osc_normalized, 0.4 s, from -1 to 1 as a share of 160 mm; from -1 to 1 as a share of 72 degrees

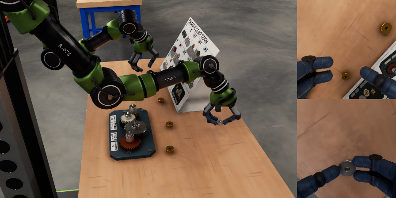R 667 -110 35, 1 0 -100, -90 43 -1, 17, tips 0 -18 129, 12 17 131, -12 17 131. L 418 203 122, 0 0 -100, 85 52 0, 38, tips 0 28 130, 12 -27 130, -12 -27 131. Base. Camera 327 -951 698, 8 84 -53, 99 -10 -2

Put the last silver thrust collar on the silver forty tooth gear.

[-0.257, 0.000, 0.011, 0.002, -0.001, 0.027, 0.96, 0.000, 0.000, 0.000, 0.000, 0.000, 0.000, 0.000, 0.000, 0.000, 0.000, 0.000, 0.000, 0.000, 0.000, 0.000, 0.41, 0.000, 0.000, 0.000, 0.000, 0.000, 0.000, 0.000, 0.000, 0.000, 0.000, 0.000, 0.000]
